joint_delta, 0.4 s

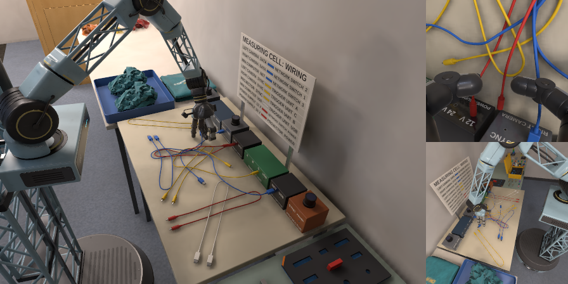R joints -28 52 5 101 -44 46 -34, 656 229 62, 10 -45 -89, -18 87 -46, 32, tips 0 -29 158, 30 124 157, 0 26 160, -30 120 161. Torso joints 605. Base. Camera 413 -843 909, 19 76 -62, 97 -23 1

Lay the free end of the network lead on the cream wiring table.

R496490501514502500505499t500500500m500500500r500502498
